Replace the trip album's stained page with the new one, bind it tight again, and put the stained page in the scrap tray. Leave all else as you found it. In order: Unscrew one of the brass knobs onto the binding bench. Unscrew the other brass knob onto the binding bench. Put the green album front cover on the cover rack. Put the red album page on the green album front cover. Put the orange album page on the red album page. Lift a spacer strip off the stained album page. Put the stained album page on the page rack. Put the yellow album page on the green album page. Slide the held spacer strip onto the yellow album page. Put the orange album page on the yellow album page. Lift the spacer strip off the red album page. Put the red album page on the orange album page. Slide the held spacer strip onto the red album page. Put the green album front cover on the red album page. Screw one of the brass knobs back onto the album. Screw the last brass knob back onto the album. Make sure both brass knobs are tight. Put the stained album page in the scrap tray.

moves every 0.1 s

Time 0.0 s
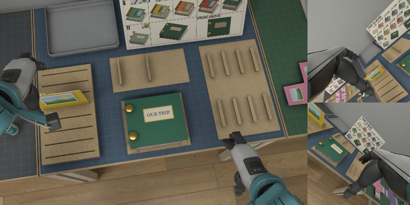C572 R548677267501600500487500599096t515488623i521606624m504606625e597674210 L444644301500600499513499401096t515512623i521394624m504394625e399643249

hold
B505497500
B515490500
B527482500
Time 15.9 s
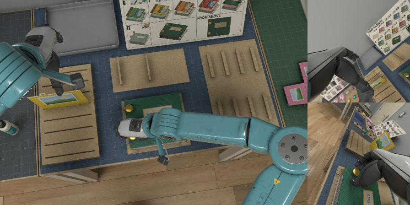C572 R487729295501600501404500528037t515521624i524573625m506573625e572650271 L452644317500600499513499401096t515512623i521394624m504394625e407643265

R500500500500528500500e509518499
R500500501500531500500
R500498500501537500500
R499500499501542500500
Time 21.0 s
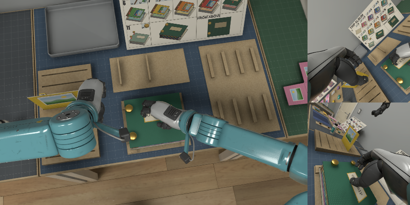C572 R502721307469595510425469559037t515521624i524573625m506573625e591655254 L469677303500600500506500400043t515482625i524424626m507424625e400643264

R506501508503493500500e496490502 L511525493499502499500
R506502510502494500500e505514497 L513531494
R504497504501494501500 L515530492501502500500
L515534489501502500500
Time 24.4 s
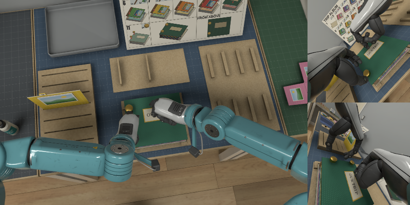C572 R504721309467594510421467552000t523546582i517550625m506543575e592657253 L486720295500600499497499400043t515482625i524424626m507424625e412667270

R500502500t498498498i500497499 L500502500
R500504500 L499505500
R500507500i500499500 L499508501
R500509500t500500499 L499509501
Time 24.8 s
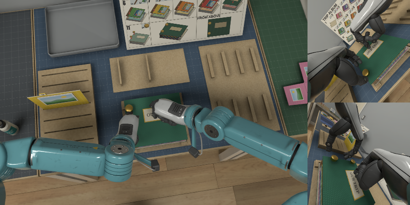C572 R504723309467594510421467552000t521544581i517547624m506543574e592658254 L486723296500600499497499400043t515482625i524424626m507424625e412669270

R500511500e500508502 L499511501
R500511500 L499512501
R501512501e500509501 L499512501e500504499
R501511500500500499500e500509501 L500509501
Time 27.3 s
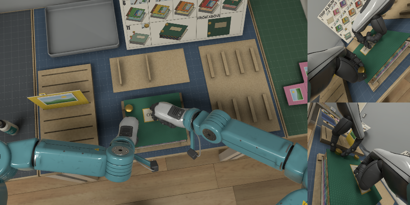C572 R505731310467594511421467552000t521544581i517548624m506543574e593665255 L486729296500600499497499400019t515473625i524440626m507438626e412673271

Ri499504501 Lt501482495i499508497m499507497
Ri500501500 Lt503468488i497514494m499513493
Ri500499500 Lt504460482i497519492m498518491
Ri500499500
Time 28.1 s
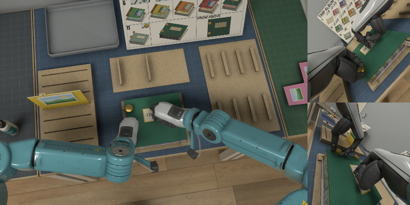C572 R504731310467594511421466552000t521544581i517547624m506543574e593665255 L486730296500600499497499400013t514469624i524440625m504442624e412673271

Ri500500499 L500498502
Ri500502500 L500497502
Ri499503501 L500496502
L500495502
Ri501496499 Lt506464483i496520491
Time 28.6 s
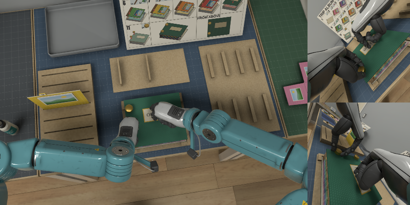C572 R504731310467594511421467552000t521544581i517548624m506543574e593665255 L486729296500600499497499400013t514469624i524440625m505441624e412673271

Ri500499500
Ri500498499
Ri501496498
Lt505465484
Lt502482494i497509497m500507497
Ri500496498 Lt499500500i500499500m500500501
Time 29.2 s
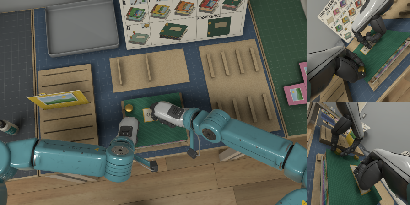C572 R504730310467594511421466552000t521544581i518547623m506543574e592665255 L485729296500600499497499400013t515469624i526440625m505441624e412673271

Ri501491496 Lt500501500m500499500
Ri501494498 Lt500501500i500498500m500498500
Ri502490496 Lt501500499i500498500m500498499
Lt501501499i500497499m500497499
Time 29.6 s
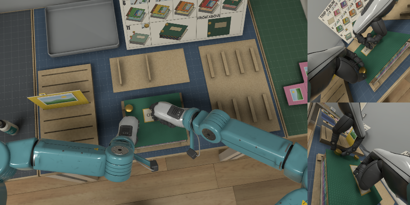C572 R504731310467594511421466551000t521544581i518544623m506543574e592665255 L485728296500600499497499400019t515473625i526438626m505439625e412672271

Ri501490495 Lt501506499i499491500m500491500
Ri501491495 Lt500511500i499487500m501487501
Lt500509500
Ri501492496 Lt500504500i499495500
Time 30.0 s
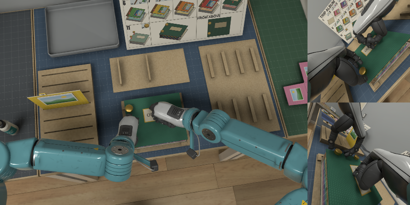C572 R504731310467594511421467551000t521544580i519537619m506543574e592665255 L485728296500600499497499400040t515482624i525426625m506427625e412672271

Ri501497499
Lm500499500
Ri501497498
Ri501497498
Ri500498499
Ri500501500
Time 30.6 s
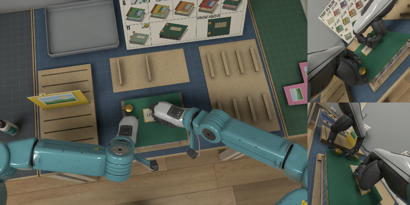C572 R504731310468594511421467552000t521544580i519536619m506543574e592665255 L485728296500600499497499400042t515482624i524425625m506425625e412672271

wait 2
Ri499502501 Li500499500
Lt500505502i499493502m500508496
Lt500515502i496482502m499522483
Ri499502501 Lt500524500i493475499m499530462
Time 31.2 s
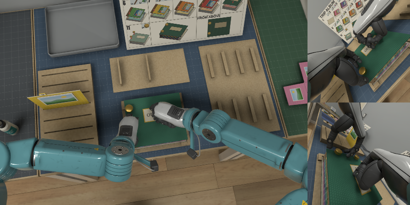C572 R504731310468594511421467552000t521544580i519537619m506543574e592665255 L486728296500600499497499400047t515488626i523416627m506435620e412672271

Lt500524498i494478497m500520461
Li495487496m501509472
Lm501501486
Lm501501492
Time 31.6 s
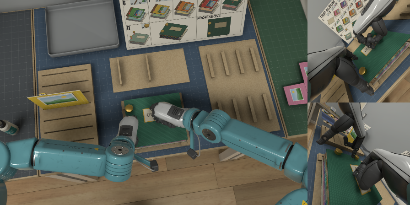C572 R504731310468594511421467552000t521544580i519538619m506543574e592665255 L486728296500600499497499400069t515511623i516398625m506456579e412672271

hold
hold
hold
Ri499502501 Lt500492501i499503500
Lt500486501i499509500
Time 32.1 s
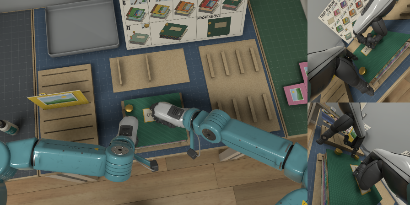C572 R504731310468594511421467552000t521544580i519538619m506543574e592665255 L486728296500600499497499400067t515510623i515400626m507457574e412672271

Ri499503502 Lt500486500i500510500
Lt500488494i500507498
Lt500488487i500508490
Lt501489484i501511483
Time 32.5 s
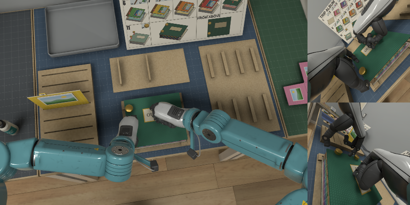C572 R504731310468594511421467552000t521544580i519538620m506543574e592665255 L486728296500600499497499400041t515491619i515413623m507457574e412672271

Lt501491488i501510484
Ri498504502 Li501509491
Li500503497
Ri498505502 Lt500496499i500503500
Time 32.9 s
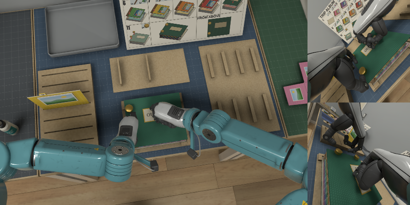C572 R504731309468594511421467552000t521544580i519538620m506543574e592665255 L486728296500600499497499400026t516483607i516425608m507457574e412672271

Lt500495499i500502499
Ri498506502 Lt500500499i500501500
Lt500499499i500503499
Ri498506503 Lt500494499i501508498m500500497
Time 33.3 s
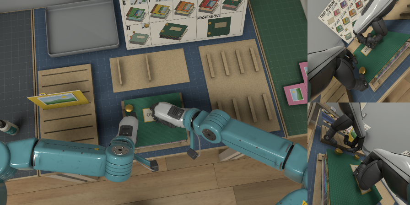C572 R504731309468594511421467552000t521544580i519539620m506543574e592665255 L486728296500600499497499400023t516480606i517427607m507457574e412672271

Lt500499500i500500501m499500500
Lt500501501i499497501
Li499495501m500500502
hold
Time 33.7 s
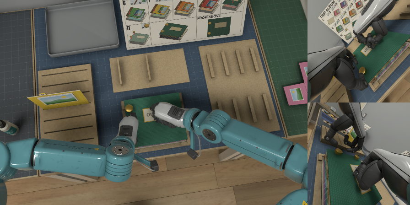C572 R505731309468594511421467552000t521544580i519539620m506543574e592665255 L486728296500600499497499400022t516479606i517427608m506457574e412672271

L500502500
Ri498507503 L500504500
Ri497507503 L500507500
L500509500
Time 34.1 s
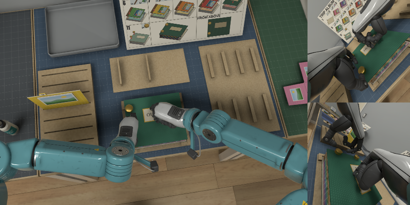C572 R505731309468594511421467552000t521544580i519539620m506543574e592665255 L486729296500600499497499400022t516479607i516427608m506457575e412673271

L499510500
Ri497507503 L499511501
Ri497507503 L499509501
L500507500e500500498
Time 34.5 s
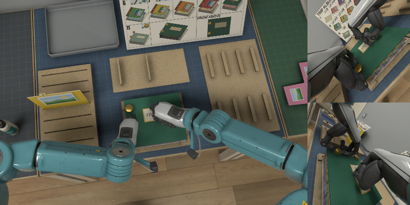C572 R504731309468594511421467552000t521544580i519540621m506543574e592665255 L485734296500600499497499400022t516479607i516427608m506457575e412675271

Ri497507502 L500504500
hold
hold
Ri497506502
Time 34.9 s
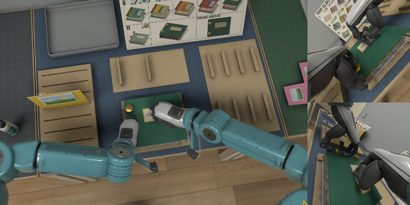C572 R504731309468594511421467552000t521544580i518543622m506543574e592664255 L485735296500600499497499400022t516479607i516427607m506457575e412675270

Ri498504502
Ri497505502 Lt501496500i501504500
Ri498504502 Lt501495500i501505500
Ri498503501
Li500505500
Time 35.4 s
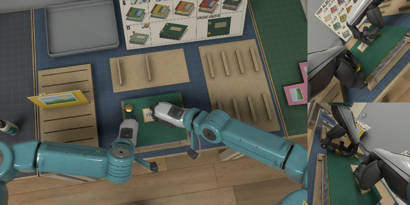C572 R504731309468594511421467552000t521544580i518543622m506543574e592664255 L485734296500600499497499400016t517475607i517431607m506457575e412675270

Ri499502501 Li500505501
Lt500498500
Ri499501501 Lt500497500i501505500
Ri499500500 Lt500497500i500501500
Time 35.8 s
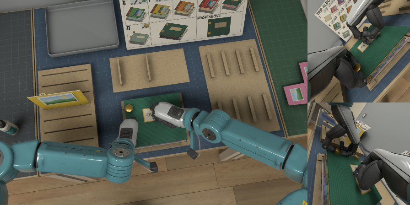C572 R504731310467594511421467552000t521544580i518542622m506543574e592664255 L485734296500600499497499400011t517473607i518436608m506457575e412675270

Ri500499500 Lt500496500
Lt500500499i500503498
Ri500499499 Lt501488494i503515492m500500498
Lt503478488i505523485m500500497
Lt504473484i506526481m500500497
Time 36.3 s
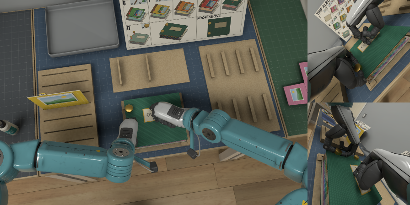C572 R504731310467594511421467552000t521544580i519541621m506543574e592664255 L485735296500600499497499400007t517470606i518438607m506456573e412675270

Li506525482m500500497
Lt504473484i506526482m500500497
Lm500500497
Ri500498500 Lm500500497
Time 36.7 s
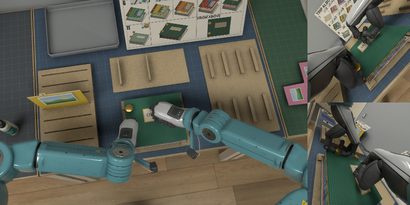C572 R504731310467594511421467552000t521544580i519541621m506543574e592664255 L485735296500600499497499400006t518469606i518438607m507456569e412675270

hold
Ri500496499 Lt503473483m500500497
L501498501
Lm500500497
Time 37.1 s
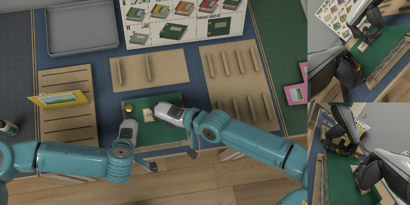C572 R504731310467594511421467552000t521544580i519540622m506543574e592664255 L485734296500600499497499400006t517469606i518438607m507456566e412675270

Ri501496497 L501497501
Ri501497498 L500496501
Ri500499499 L500496501t504473482m500499499
Ri499502501 L500496501
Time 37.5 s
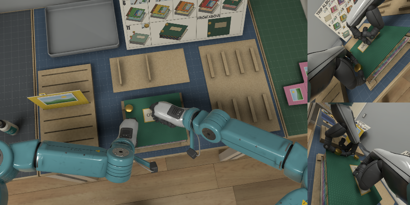C572 R504731310467594511421467552000t521544580i519540621m506543574e592664255 L485734296500600499497499400006t517469607i518438608m507456564e412675270

hold
hold
L500496500
R501506499e501508499
